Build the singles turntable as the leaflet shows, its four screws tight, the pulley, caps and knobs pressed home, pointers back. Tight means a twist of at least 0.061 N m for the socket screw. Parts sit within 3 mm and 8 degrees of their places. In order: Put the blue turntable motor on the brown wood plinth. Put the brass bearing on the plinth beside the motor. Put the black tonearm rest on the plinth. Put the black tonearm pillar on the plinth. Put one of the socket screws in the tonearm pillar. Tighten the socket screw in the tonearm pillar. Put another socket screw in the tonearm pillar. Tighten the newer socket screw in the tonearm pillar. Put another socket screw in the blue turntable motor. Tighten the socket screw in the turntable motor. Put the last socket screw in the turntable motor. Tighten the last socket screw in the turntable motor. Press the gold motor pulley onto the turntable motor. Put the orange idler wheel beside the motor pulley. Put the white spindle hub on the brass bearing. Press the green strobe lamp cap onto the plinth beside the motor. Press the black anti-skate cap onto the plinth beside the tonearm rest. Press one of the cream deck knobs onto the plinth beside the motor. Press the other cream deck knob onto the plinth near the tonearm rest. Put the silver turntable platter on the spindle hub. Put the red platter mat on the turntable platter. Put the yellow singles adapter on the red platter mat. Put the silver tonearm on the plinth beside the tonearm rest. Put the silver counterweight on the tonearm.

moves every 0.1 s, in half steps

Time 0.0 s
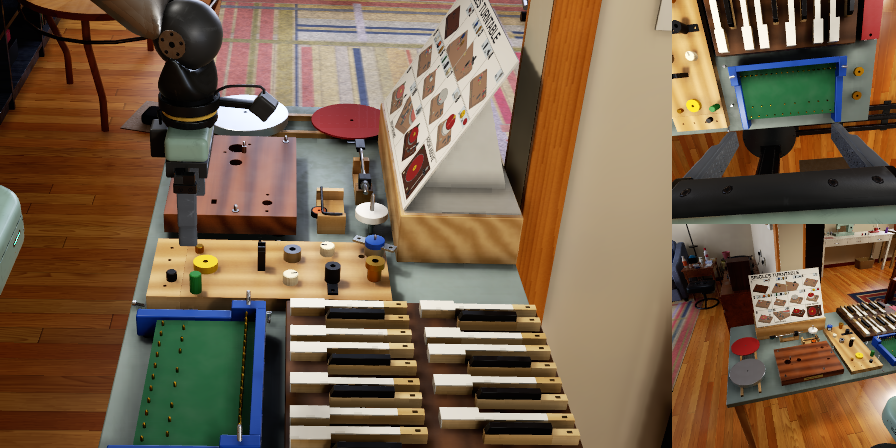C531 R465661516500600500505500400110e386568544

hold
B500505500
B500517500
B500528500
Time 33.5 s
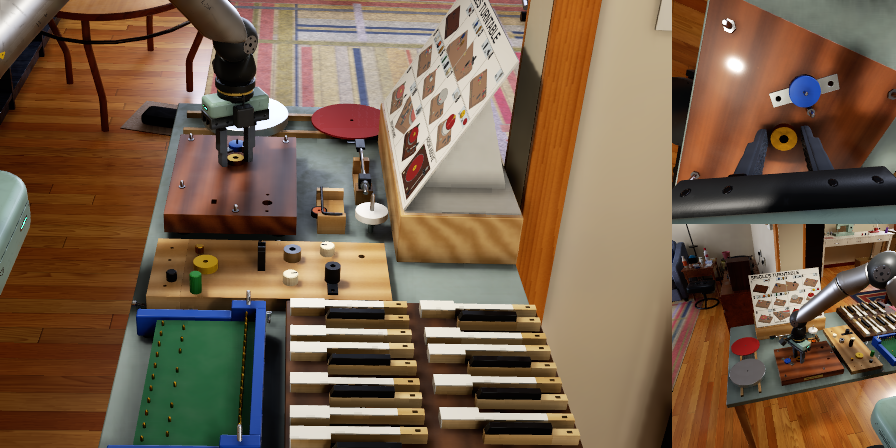C531 R465717661500600500587500549039e420600609

hold
R501486499500502500500
R501462496500508500500
R505452472500524500500
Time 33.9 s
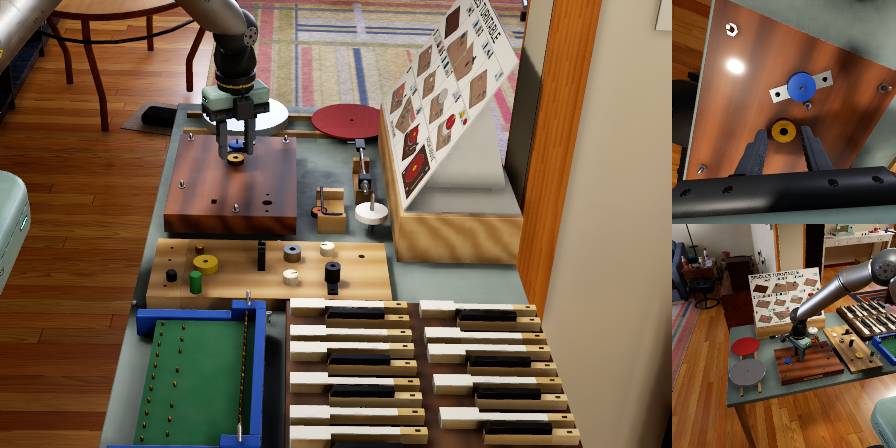C531 R465712660500600500590500545039e419598608

R514460432500546500500
R522474404500564500500
R523486397500574500500
R522492401500576500500
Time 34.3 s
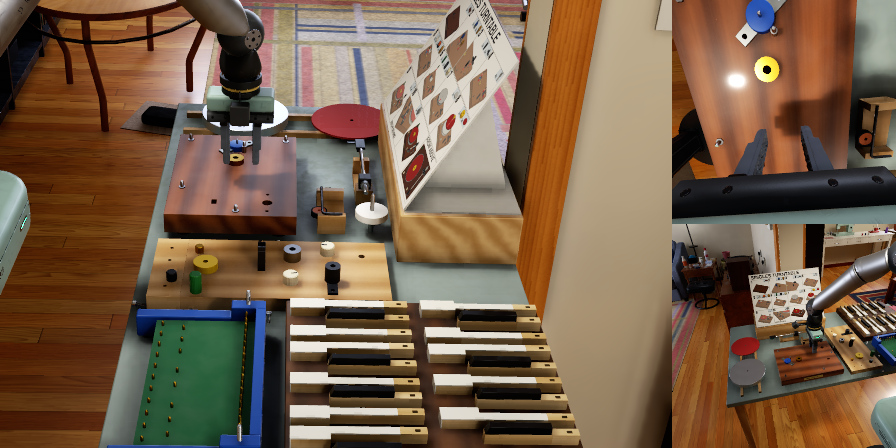C531 R469707640501600500600499496039e415589599

R519492404500578500500e486480477
R519492409500578500500e487484482
R521494414500578500500e493488482
R522494412499578501500e498490482
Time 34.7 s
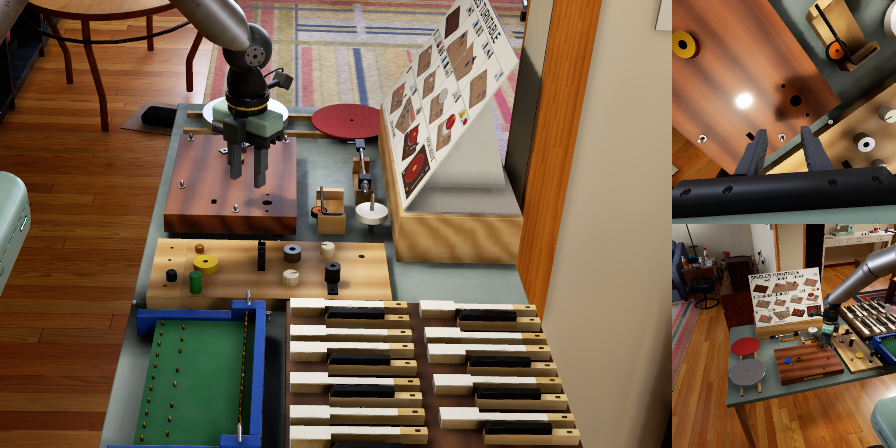C531 R474706620500600500580500440039e413585594

R521494411499576501500e500492483
R519496409500576500500
R518498405500578500500
R519502401500574500500
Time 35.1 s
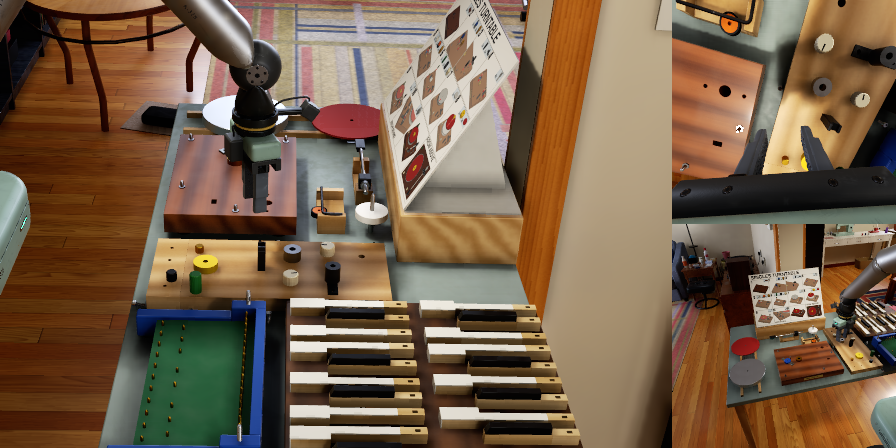C531 R478705599500600500533500406039e413584590

R521510402500566500500
R518516422500552500500
R514522455500532500500
R507522482500514500500
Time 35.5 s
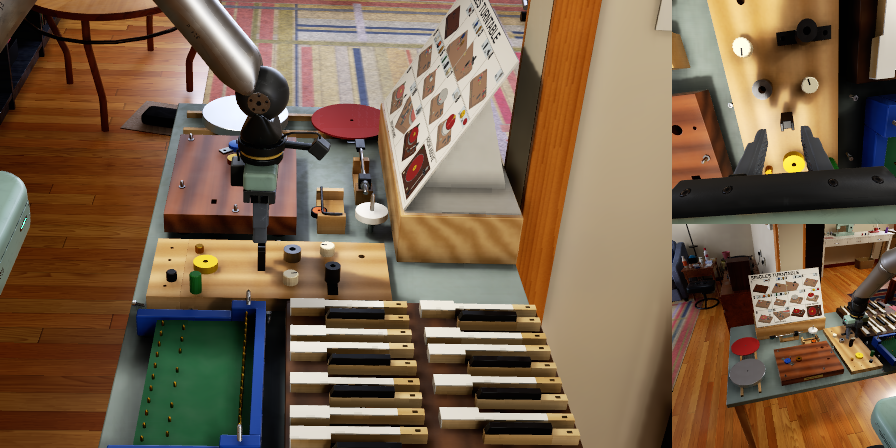C531 R482709585500600500500500400039e417585586

R503516494
R500508500
hold
hold
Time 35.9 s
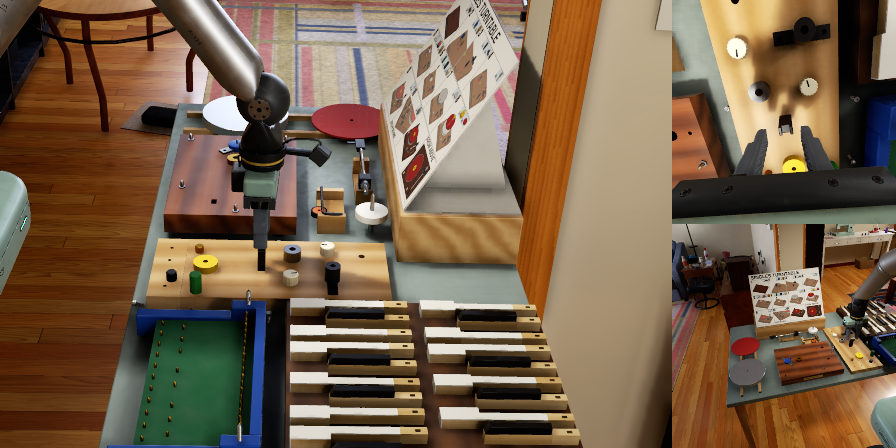C531 R482710585500600500500500400039e419587586

R500500500
hold
R500508497500498500493
R500520497500494500500
R500532497500492500500
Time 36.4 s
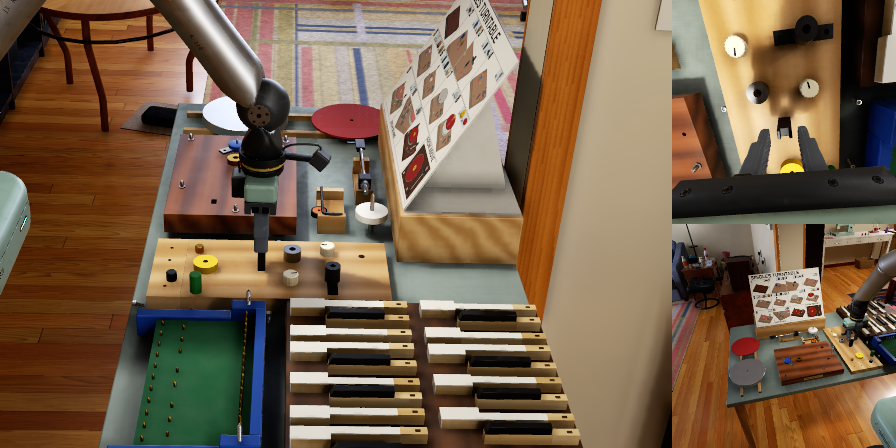C531 R482713584500600500503500400032e420587586

R500538497500494500500
R500536497
R501528499
R500520500
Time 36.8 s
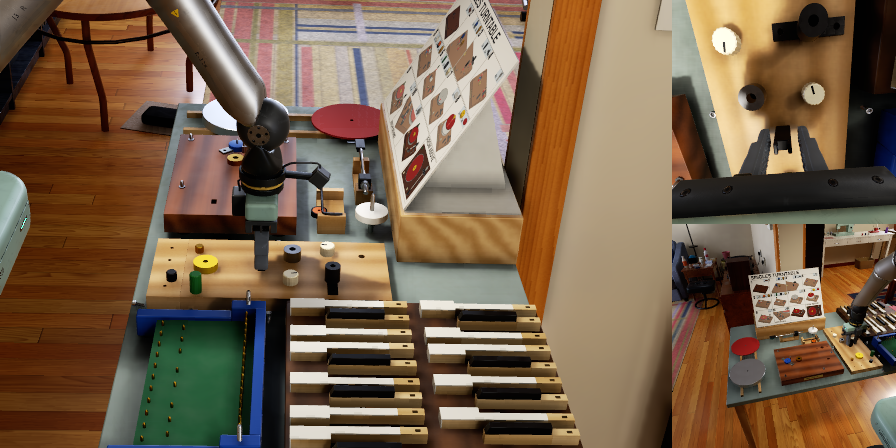C531 R482720584500600500505500400032e424591586

R500512500
R500506500
R500504500
R500504500
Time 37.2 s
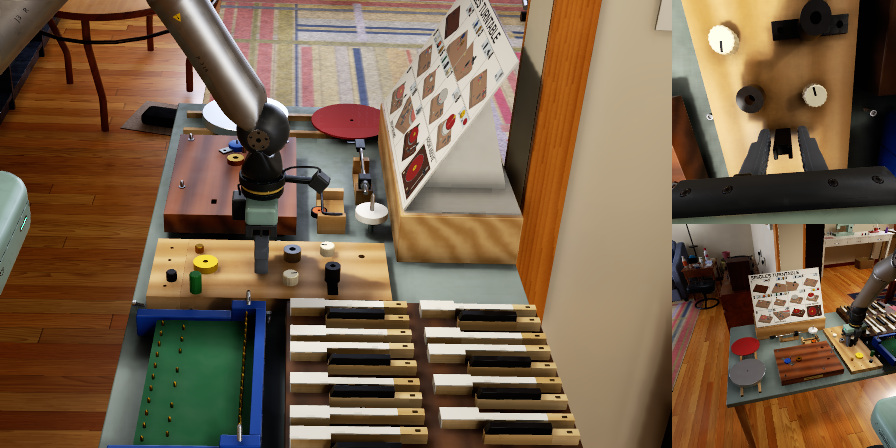C531 R482722584500600500505500400032e425592587

hold
hold
hold
R500500500500500500468
hold
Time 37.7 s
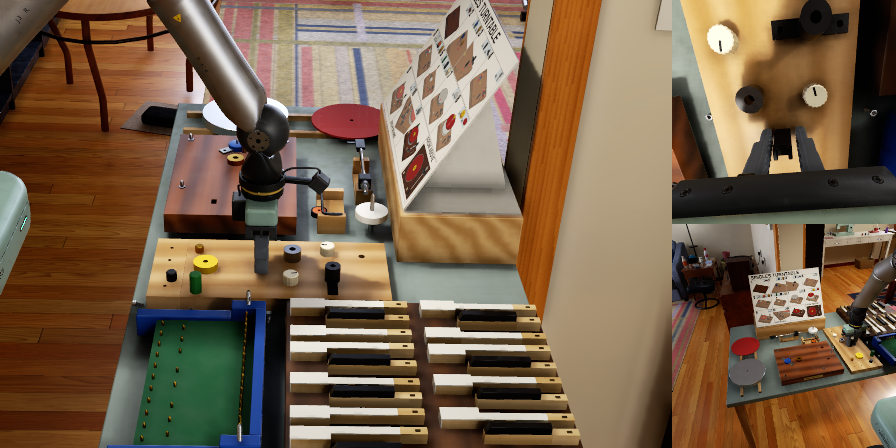C531 R482722584500600501505501400018e426592587

hold
hold
R500486500
R500460500
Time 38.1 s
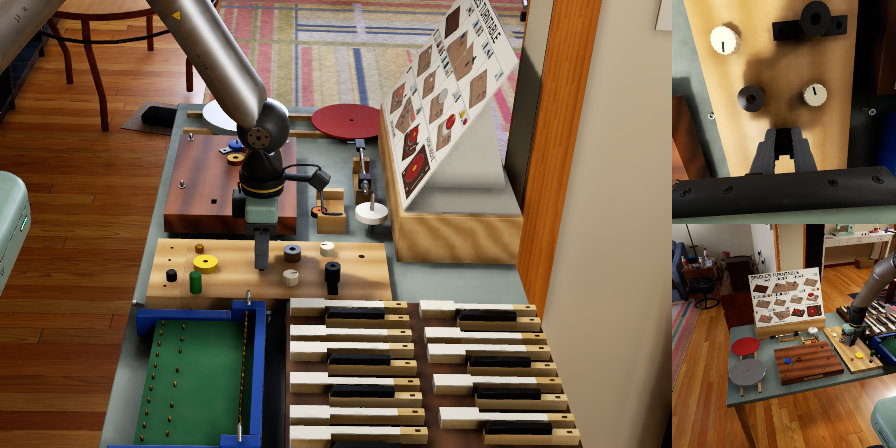C531 R482720584500600500505500400017e425592586

R489444517
R471444550
R457456575e442472536
R450474585e446480540
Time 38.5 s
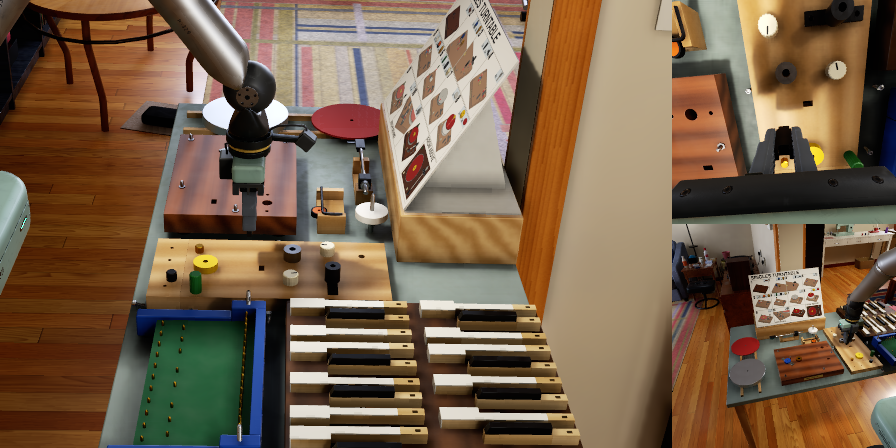C531 R475709596500600500505500400017e414585590

R447486591
R444490594
R445494595
R448500592
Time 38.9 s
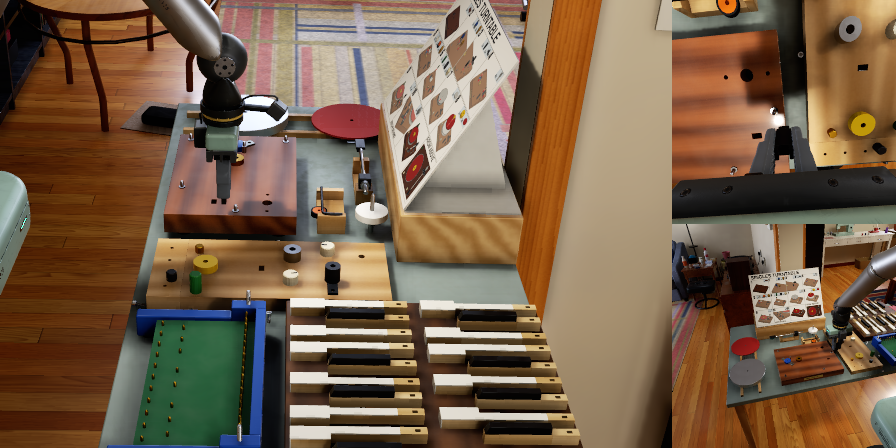C531 R463707616500600500505500400017e404582598

R459510572
R476520541
R492522517500500500500
R500514506
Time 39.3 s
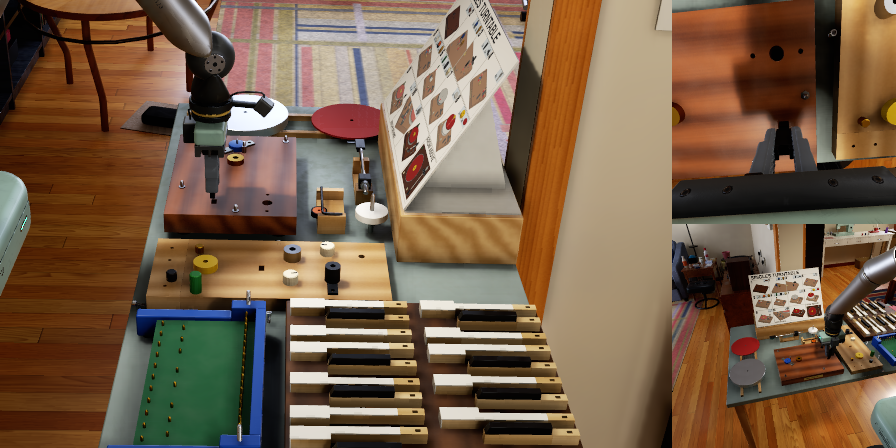C531 R458711624500600500505500400017e402584603

R501506501
hold
R500502500
hold
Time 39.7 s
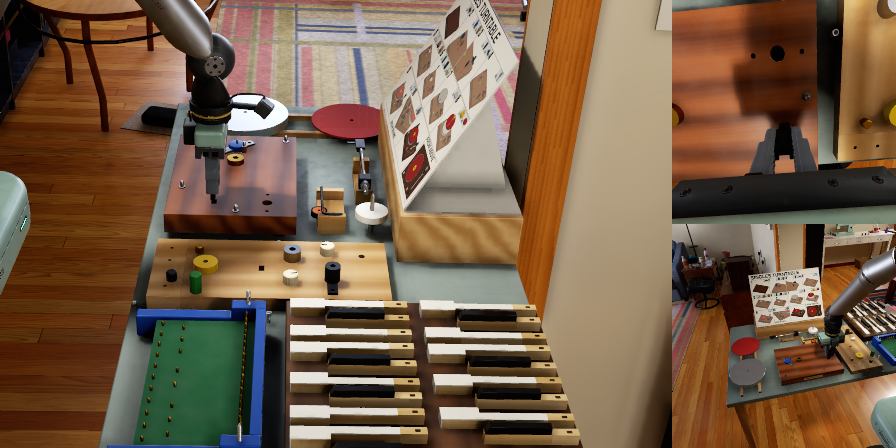C531 R458711625500600500505500400017e403584603

hold
R500500500494500494500
R501502499491500489500
R500504500489500486500
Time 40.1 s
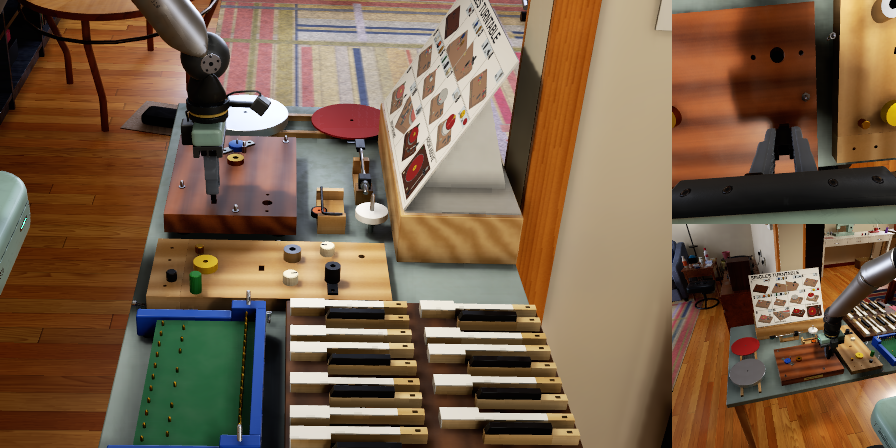C531 R459712624505600496504495400017e401585605

R501504499490500487500
R500504500494500492500
R501504499
R500504500
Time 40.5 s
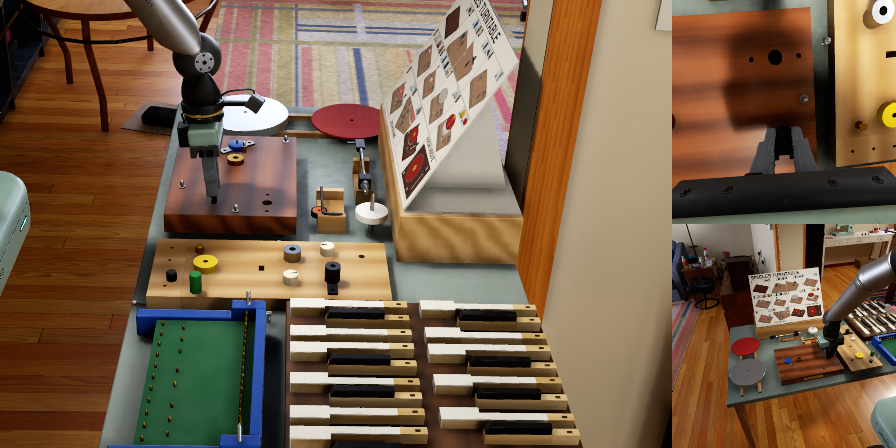C531 R459713624510599492504491400017e398585609

R499504501
R497504503
R496504504
R494504506
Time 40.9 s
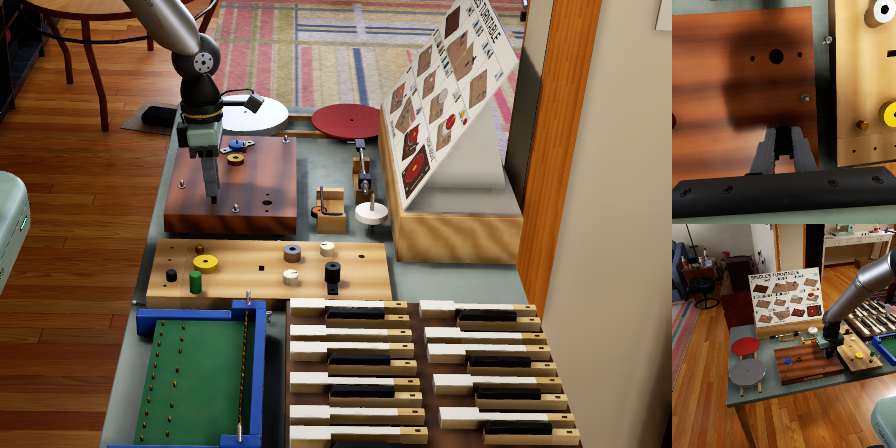C531 R459713625511599492504491400017e397585610

R494506506
R497508503504500507500
R499506501510500513500
R501506499513500515500
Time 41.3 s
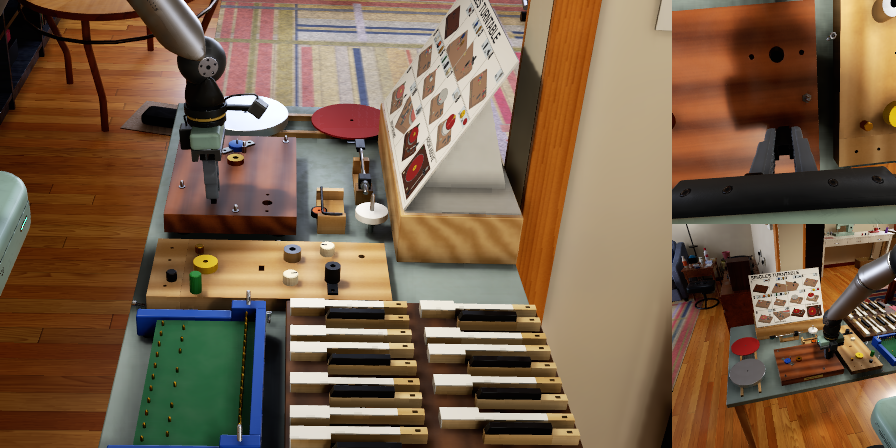C531 R459714625505600496504496400017e400586608

R501504499511500514500
R501502499507500510500
hold
hold
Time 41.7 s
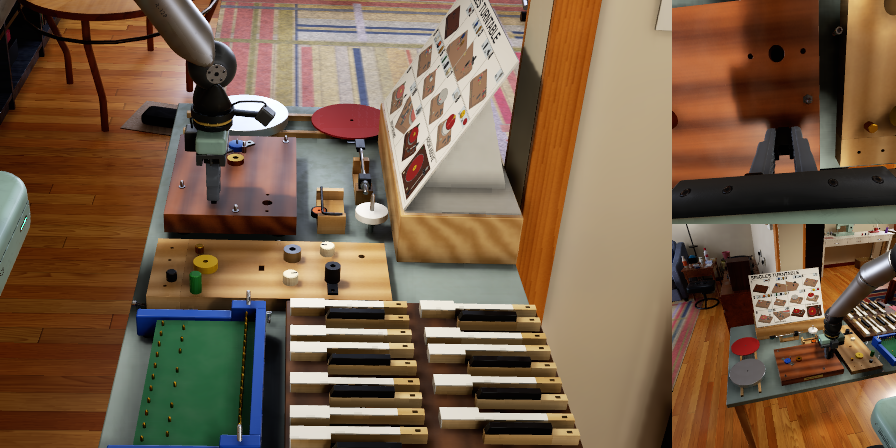C531 R459714624499600500504500400017e405586604

R500506500
R500512500
R500510500
hold
hold
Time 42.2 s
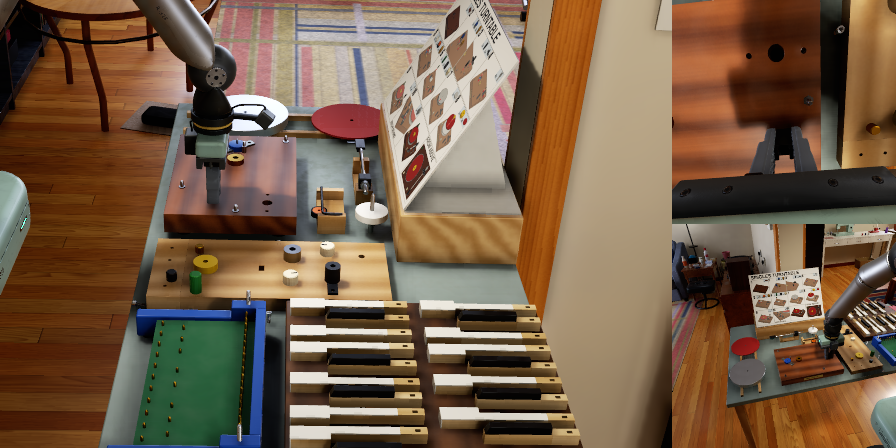C531 R459716624500600500504500400017e406587604

R500502500500500500521
hold
hold
hold
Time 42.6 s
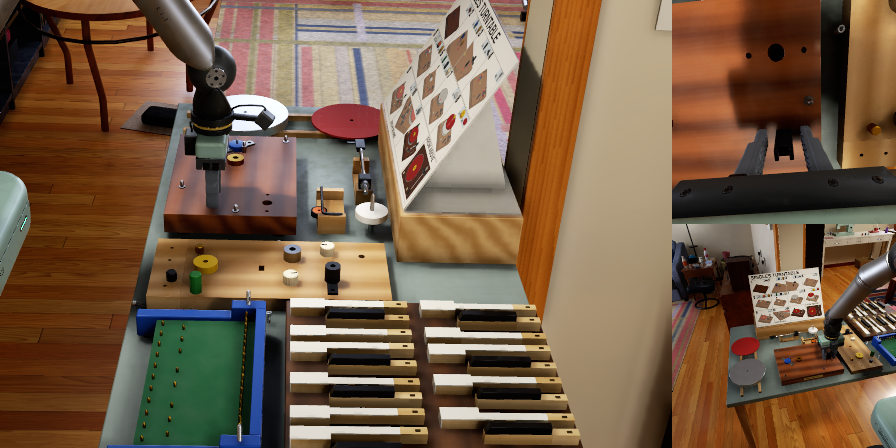C531 R459716624500600500504500400038e406587605

R501488501
R501466501
R506446497
R511432489
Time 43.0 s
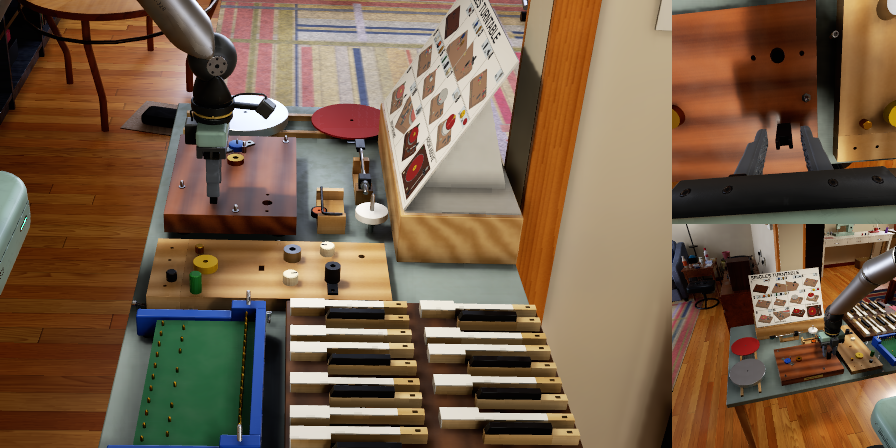C531 R459709624500600500504500400038e403584602

R528444472
R553472449
R573498437
R577506433
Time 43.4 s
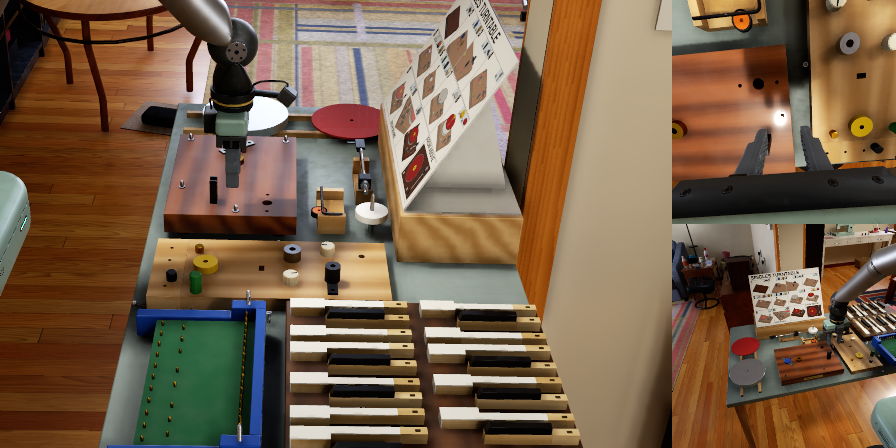C531 R470702615500600500504500400038e406582596

R577508433
R577510433
R575510436
R572508436e547530487
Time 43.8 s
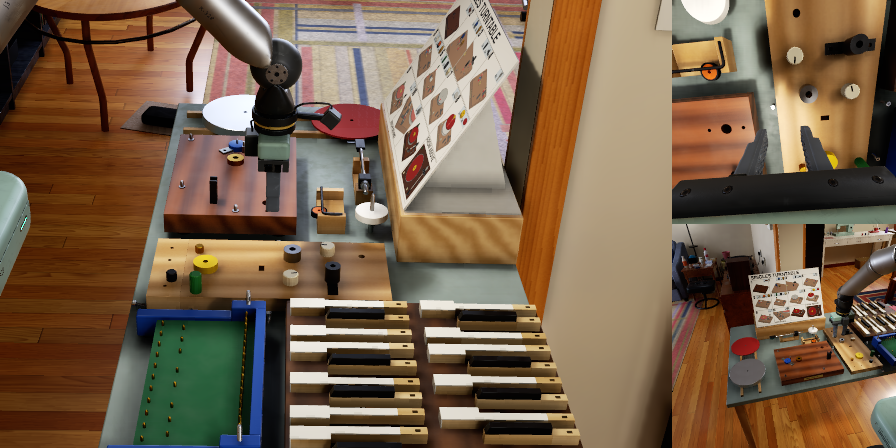C531 R487704600499600500504500400038e417588592

R572510436e548532486
R573512435
R572518436
R565526443
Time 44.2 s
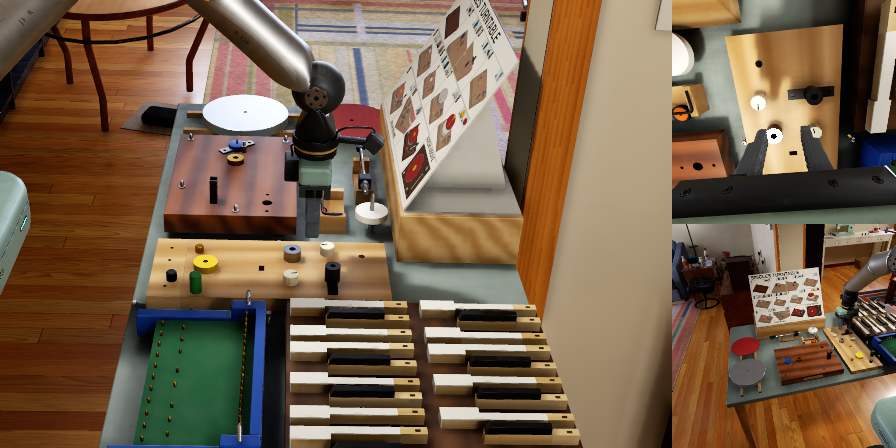C531 R503707586499600500504500400038e429596587

R546530459
R522528477
R508522491
R503514497
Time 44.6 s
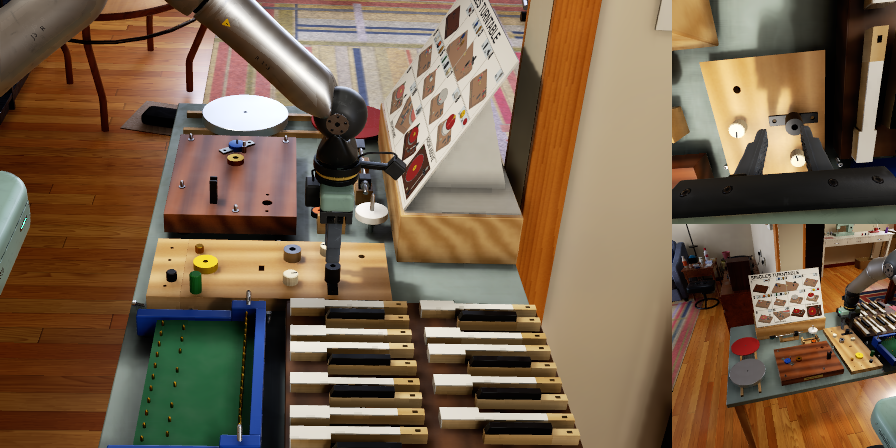C531 R509713580499600500504500400038e436602585

R501506499
hold
hold
R501492493
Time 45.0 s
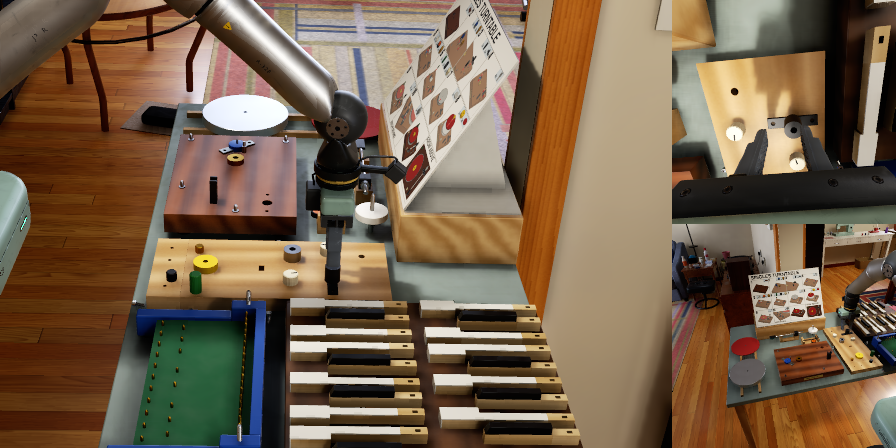C531 R509714580500600500504500400038e436602585

R503486483499498499500
R503494483
R499508490
R499512496
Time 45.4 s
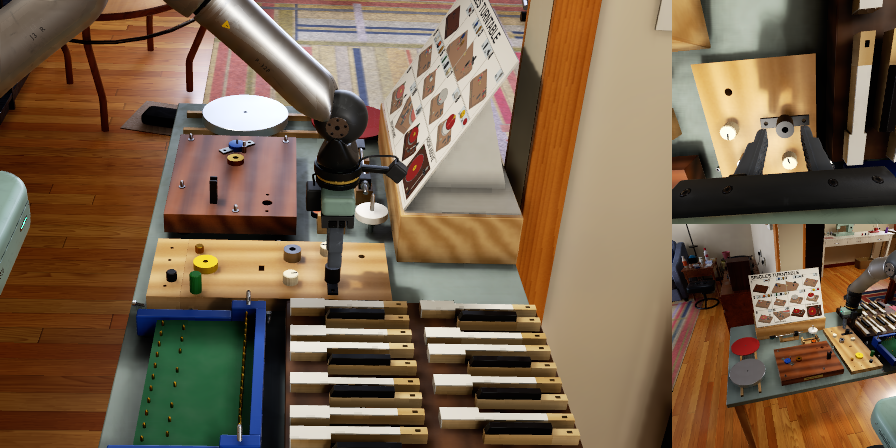C531 R510713577500600500505500400038e436602583

R501508499
hold
hold
hold
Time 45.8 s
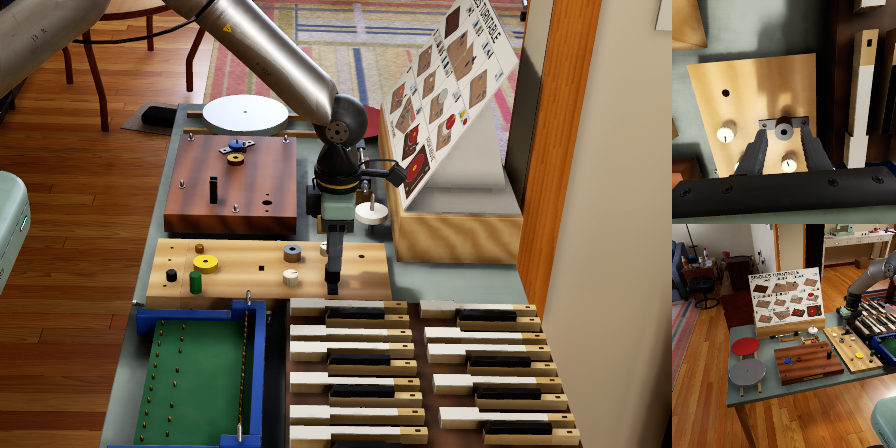C531 R510714577500600500505500400038e436602583

R500514500
R500526500
R500530500
R500524500
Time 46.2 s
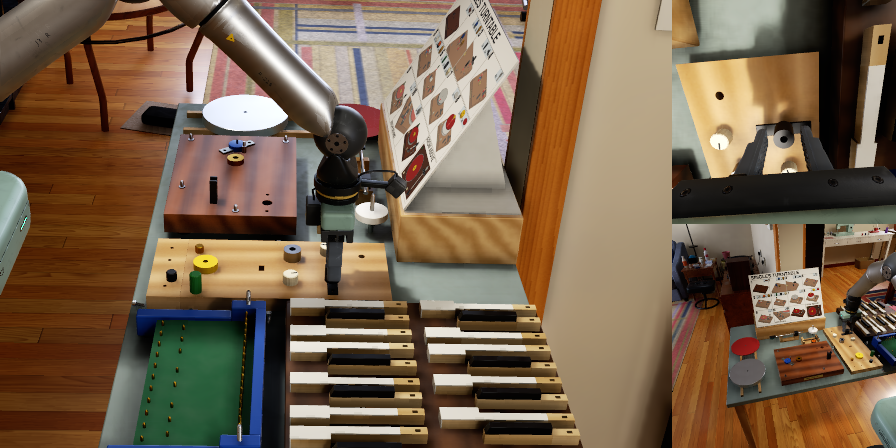C531 R510719577500600500505500400038e438605583

R500516500
R499510499
R500506500
R500504500
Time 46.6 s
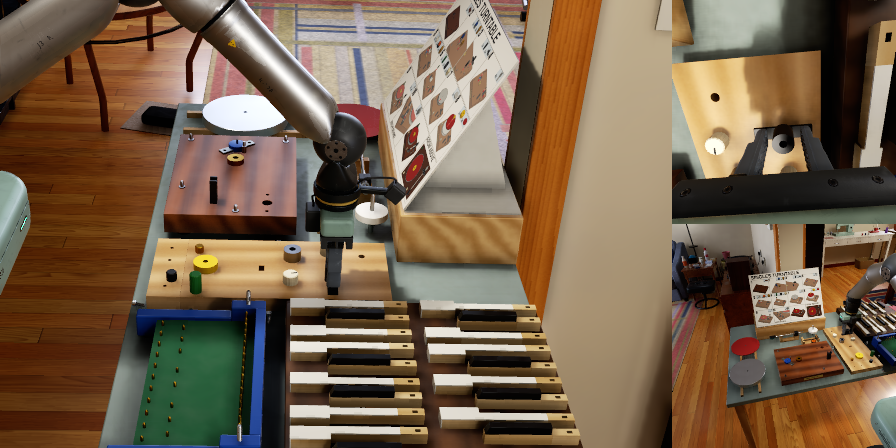C531 R510721576500600500505500400038e439606583

hold
R500500500
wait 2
R500500500500500500462
hold
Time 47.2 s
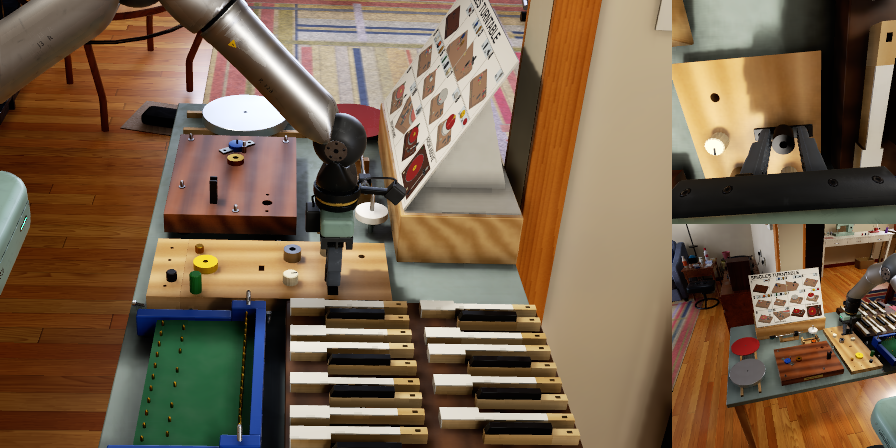C531 R510721577500600500505500400023e439606583

hold
hold
R500486500
R499464501
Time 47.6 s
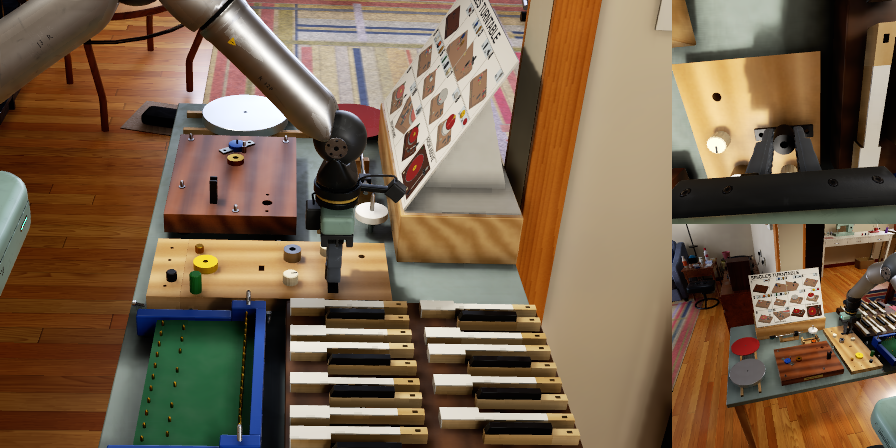C531 R510719577500600500505500400022e439605583

R489448517
R473446547
R459456570
R450470582
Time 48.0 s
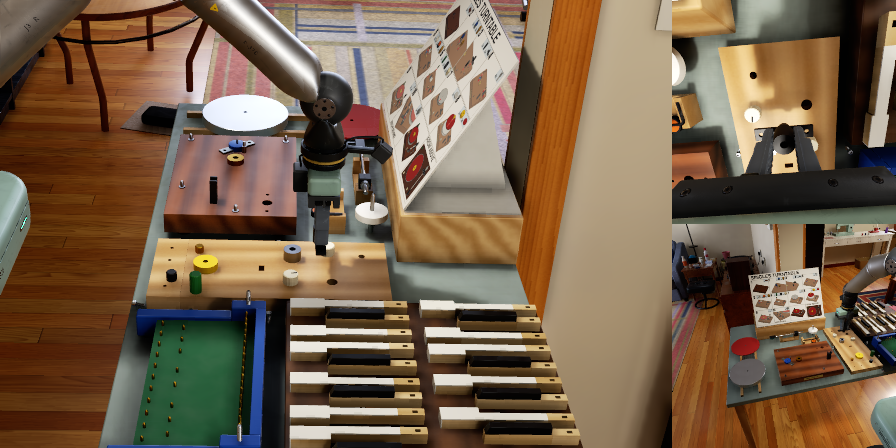C531 R503708588501600500505500400022e431598587

R445482587
R448486589
R450490594e459486544
R447494596e461490545
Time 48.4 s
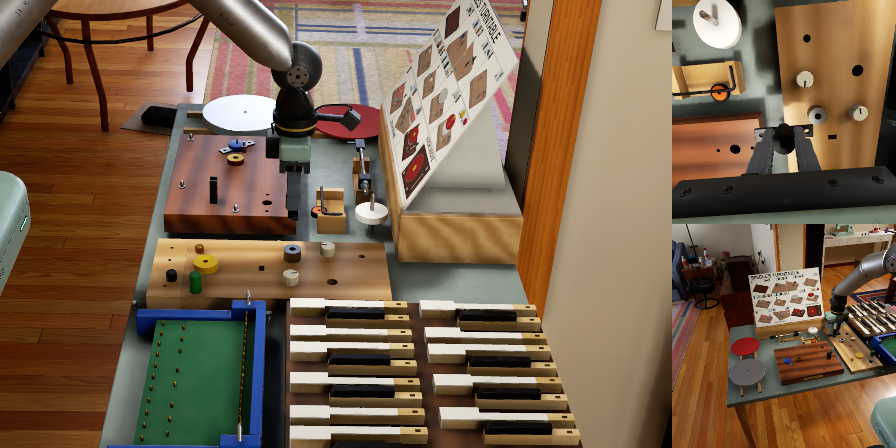C531 R492706608500600500505500400022e421593596

R447498594e463492540
R451504587501500501500e469496537
R462512567
R478520537
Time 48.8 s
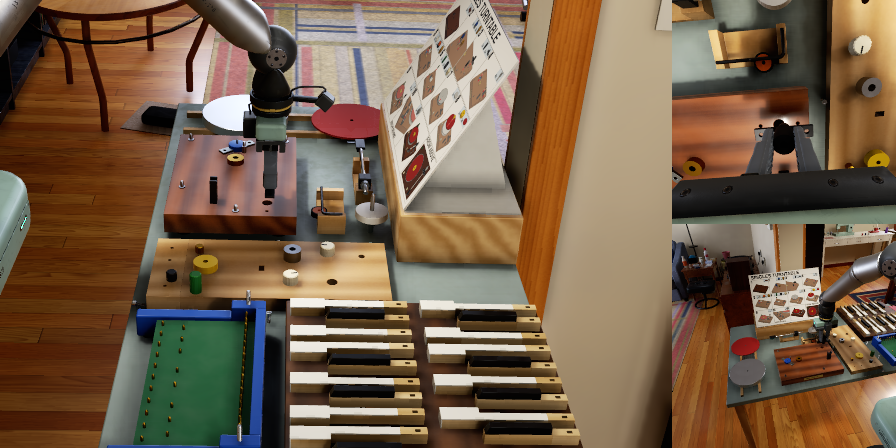C531 R482707624500600500505500400022e414592604

R492520514
R499514504
R500508500
hold
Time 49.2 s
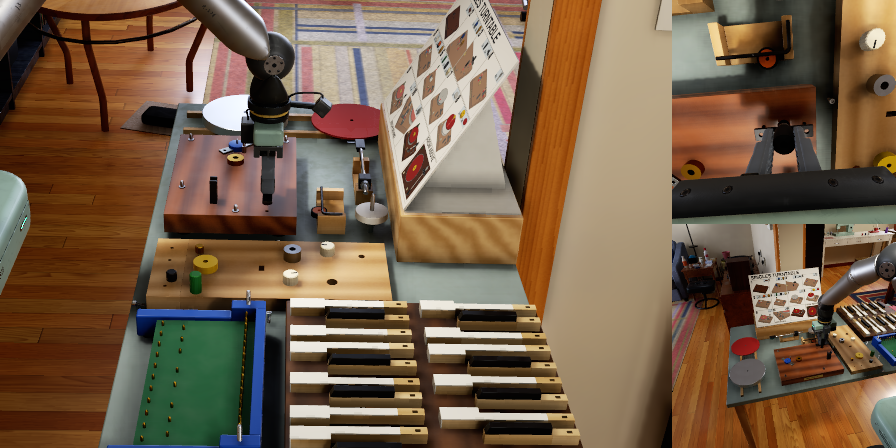C531 R481710625500600500505500400022e415593605

hold
hold
R500504500
R499508501
R499508501
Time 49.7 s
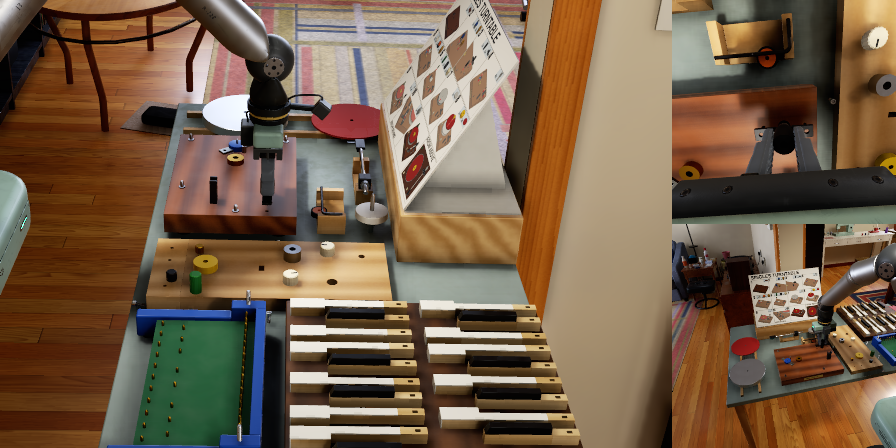C531 R481711625500600500505500400022e415594606

R500506500
R500504500
R500506500
R500506500
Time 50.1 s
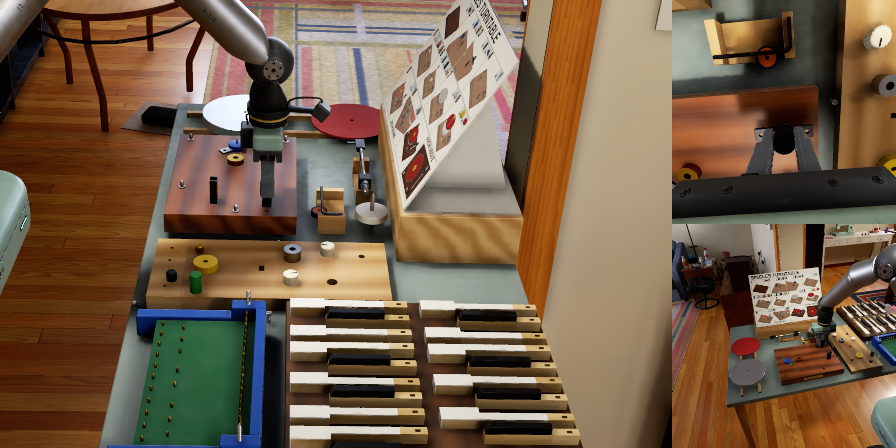C531 R481712625500600500505500400022e416594606

R500506500
hold
hold
hold
R500508500
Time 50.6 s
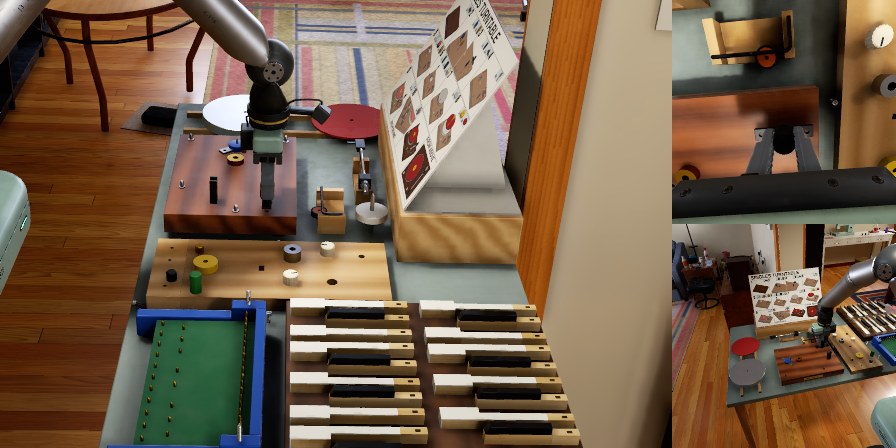C531 R481713625500600500505500400022e416594606

R500516500
R500512500
hold
hold
R500502500500500500515
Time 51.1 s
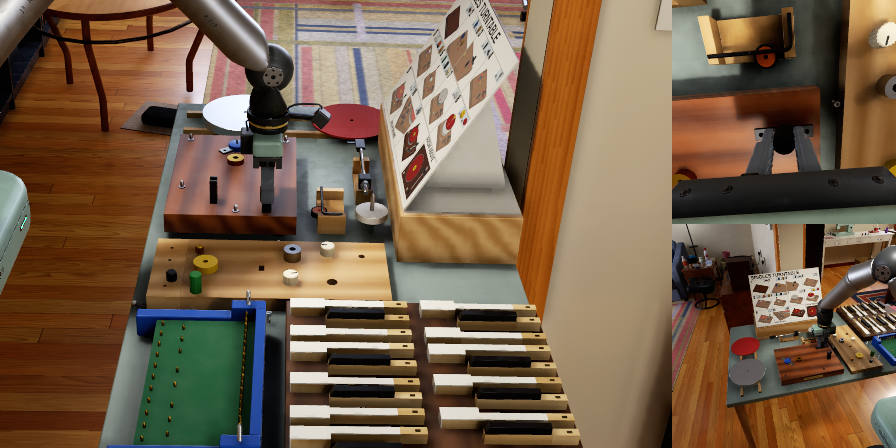C531 R481715625500600500505500400022e417595607

R500502500500500500511
hold
hold
R500496500
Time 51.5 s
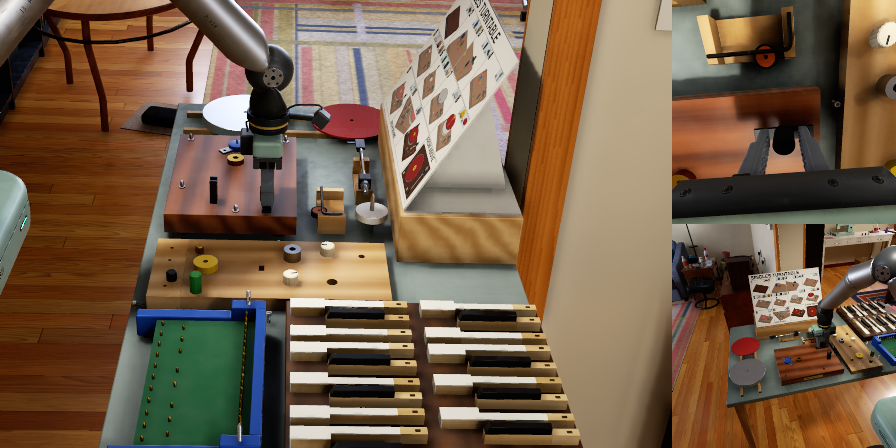C531 R481715625500600500505500400033e417596607

R500474500
R500452500501494499500
R503450491500470500500
R507462482500444500500
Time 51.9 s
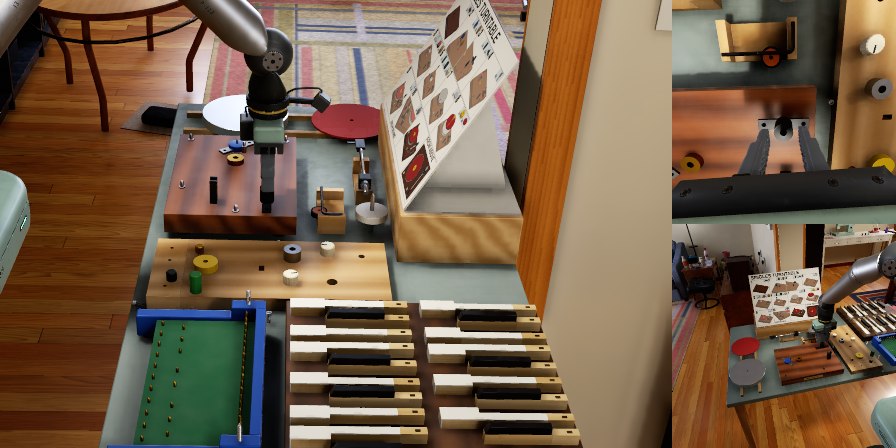C531 R481707625500600500515500401033e414591603

R511480472500432500500
R511494466499428499500
R513504465499426501500
R513506465499426501500
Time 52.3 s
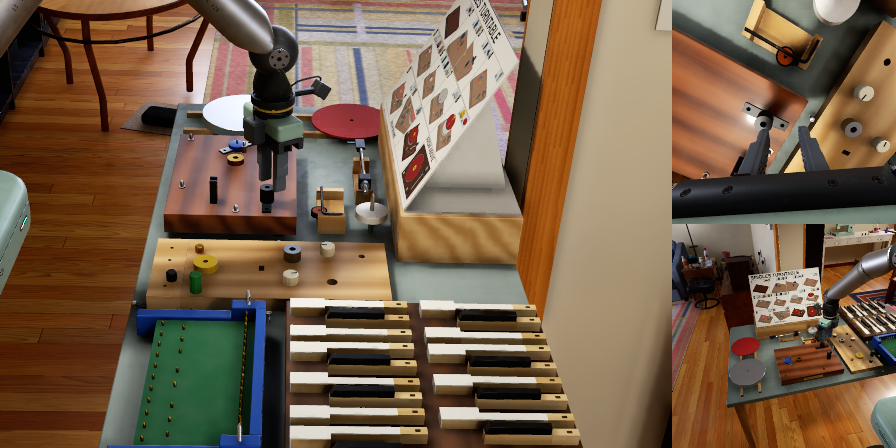C531 R484705618500600500564500423033e418589595

R511510466500426500500
R510514470500426500500
R511522472500426500500e522508474
R510532476500428500500e524514479
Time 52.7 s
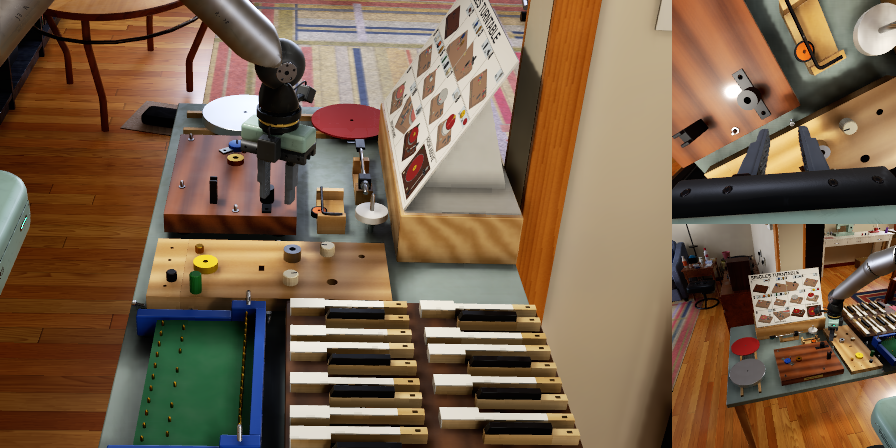C531 R486708611500600500595500470033e422590588

R504546484500438500500
R503556491500454500500
R501548499500476500500
R500534500500492500500
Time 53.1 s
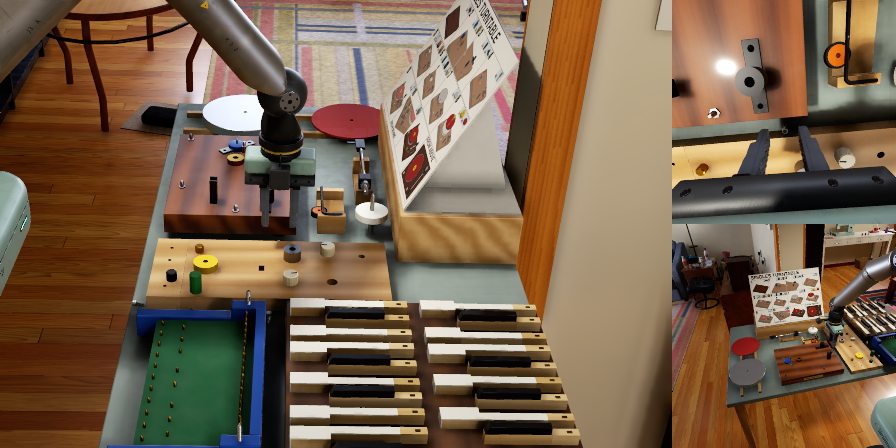C531 R487719609500600500600500504033e429595586

R500522500
R501512499
R501506499
R500502500
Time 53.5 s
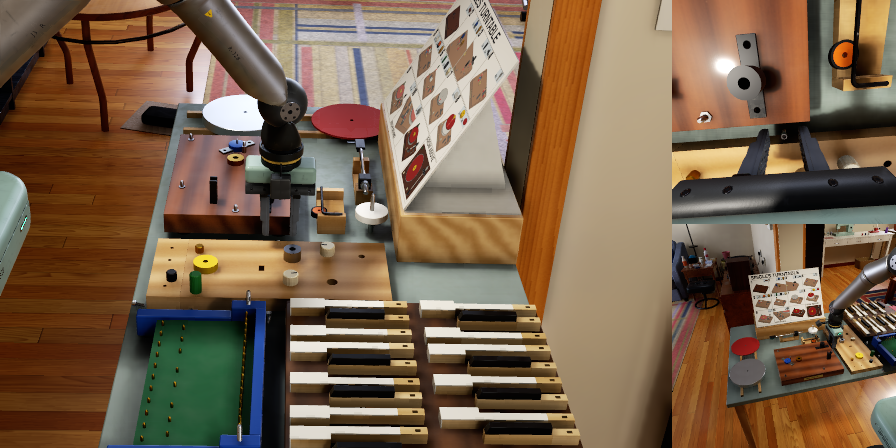C531 R487722609500600500600500505033e430597586

hold
hold
R500508500500500500485
R500516500
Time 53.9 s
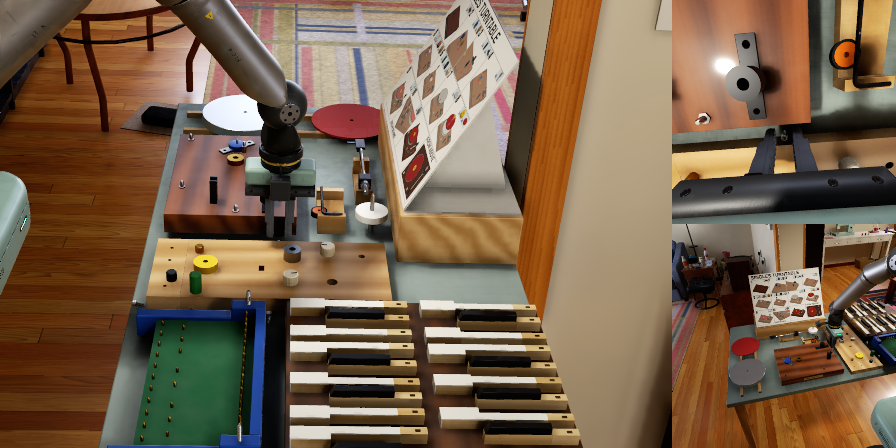C531 R487723609500600500600500505018e431597586

R499516499
R499510499
R499506499
hold
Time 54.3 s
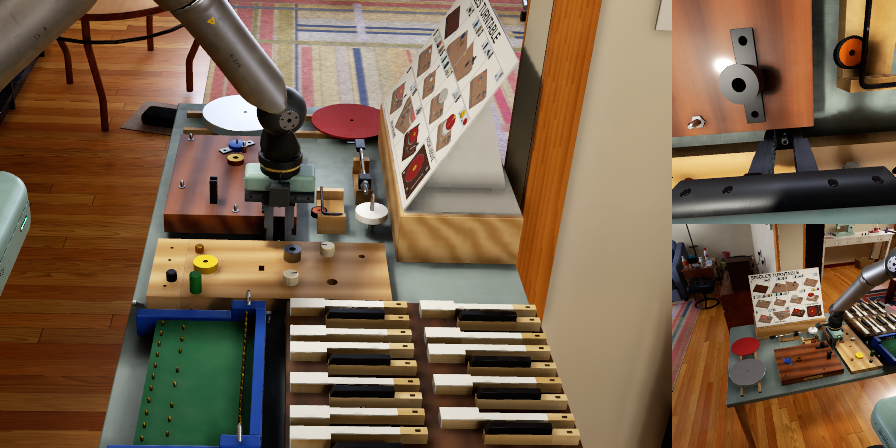C531 R487725609500600500600500505018e432599587

R500502500
hold
hold
hold
R500500500500500500482
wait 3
